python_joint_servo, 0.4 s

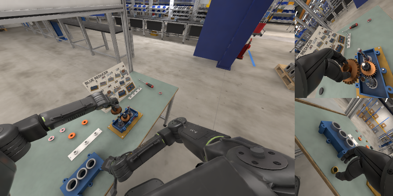R joints 44 13 -102 109 9 -66 59, 286 121 914, 0 0 -100, 62 78 0, 36, tips 13 15 105, 20 64 105, 5 63 105, -8 34 56, -18 33 50. L joints 77 26 -95 87 49 -53 53, 593 30 1042, -1 0 -100, -93 38 1, 21, tips 12 -21 104, 21 -55 105, 5 -55 105, -8 -36 47, -18 -35 43. Torso joints 892. Base. Head -20 45. Camera 132 -27 1564, 66 -24 -71, -34 -94 0
right.servo_j([0.772, 0.218, -1.782, 1.906, 0.164, -1.147, 1.035])
right.gripper.move(0.036)
right.move_thumb(0.013, 0.015, 0.105)
right.move_index(0.020, 0.064, 0.105)
right.move_middle(0.005, 0.063, 0.105)
right.move_ring(-0.008, 0.034, 0.056)
right.move_little(-0.018, 0.033, 0.050)
left.servo_j([1.343, 0.451, -1.663, 1.521, 0.859, -0.922, 0.932])
left.gripper.move(0.021)
left.move_thumb(0.012, -0.021, 0.104)
left.move_index(0.021, -0.055, 0.105)
left.move_middle(0.005, -0.055, 0.105)
left.move_ring(-0.008, -0.036, 0.047)
left.move_little(-0.018, -0.035, 0.043)
torso.move(0.892)
base.move(0.000, 0.000, 0.000)
head.move(-0.352, 0.793)

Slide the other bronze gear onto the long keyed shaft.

right.servo_j([0.772, 0.218, -1.783, 1.907, 0.162, -1.148, 1.035])
right.move_thumb(0.013, 0.014, 0.105)
left.servo_j([1.348, 0.152, -1.639, 1.208, 0.874, -0.956, 0.955])
left.gripper.move(0.006)
left.move_thumb(0.016, -0.053, 0.090)
left.move_index(0.018, -0.040, 0.100)
left.move_middle(0.004, -0.039, 0.098)
left.move_ring(-0.009, -0.036, 0.047)
left.move_little(-0.018, -0.034, 0.043)
